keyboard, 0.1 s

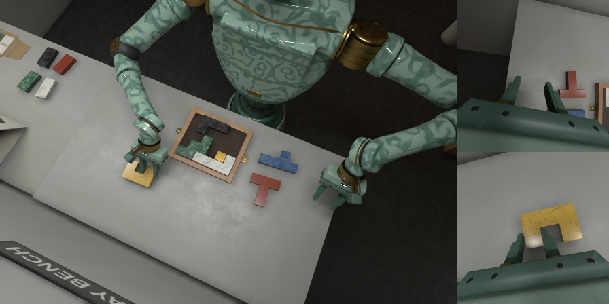R -267 925 215, -18 86 -48, -94 0 35, 34. L 298 803 97, -24 87 -43, -88 0 48, 47. Base. Camera 1823, 1 96 30, 100 -1 0

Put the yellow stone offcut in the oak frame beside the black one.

R> d7 r15 w4 q3 x10
